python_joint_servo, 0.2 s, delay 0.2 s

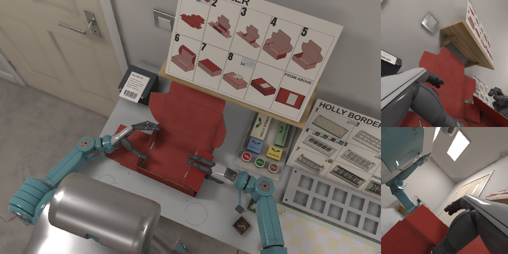R joints 29 39 -43 89 142 -60 -99, 395 -70 966, -2 83 -56, -1 56 83, 96, tips 15 -14 122, 21 104 125, 4 106 125. L joints -5 26 -10 97 128 -41 -33, 410 129 943, 5 -99 -12, -96 -2 -27, 95, tips 16 4 124, 21 -106 124, 4 -106 125. Torso joints 361. Base. Camera 24 -215 2281, 35 17 -92, 44 -90 0
right.servo_j([0.503, 0.683, -0.757, 1.550, 2.471, -1.050, -1.732])
right.gripper.move(0.096)
right.move_thumb(0.015, -0.014, 0.122)
right.move_index(0.021, 0.104, 0.125)
right.move_middle(0.004, 0.106, 0.125)
left.servo_j([-0.080, 0.455, -0.176, 1.694, 2.241, -0.710, -0.569])
left.gripper.move(0.095)
left.move_thumb(0.016, 0.004, 0.124)
left.move_index(0.021, -0.106, 0.124)
left.move_middle(0.004, -0.106, 0.125)
torso.move(0.361)
base.move(0.000, 0.000, 0.000)

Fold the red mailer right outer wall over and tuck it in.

right.servo_j([0.502, 0.674, -0.757, 1.553, 2.466, -1.044, -1.733])
right.move_thumb(0.015, -0.010, 0.123)
right.move_index(0.021, 0.106, 0.124)
right.move_middle(0.004, 0.106, 0.126)
left.servo_j([-0.082, 0.446, -0.172, 1.686, 2.244, -0.719, -0.584])
left.gripper.move(0.096)
left.move_thumb(0.012, 0.007, 0.123)
left.move_index(0.021, -0.105, 0.124)
